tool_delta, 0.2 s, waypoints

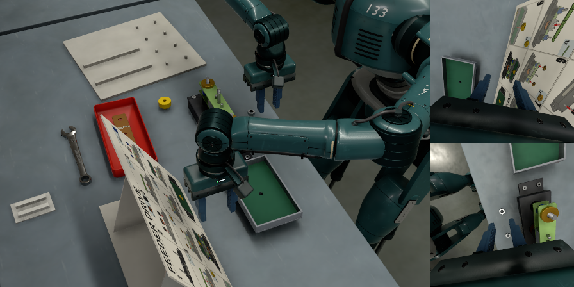R 107 1018 1197, 1 100 0, -93 1 -37, 30. L -16 971 830, 0 100 1, -93 0 -38, 50. Base. Camera 1128, -1 69 72, 100 2 0

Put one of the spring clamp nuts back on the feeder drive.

R500499544500500500500 L500500500 B500500500
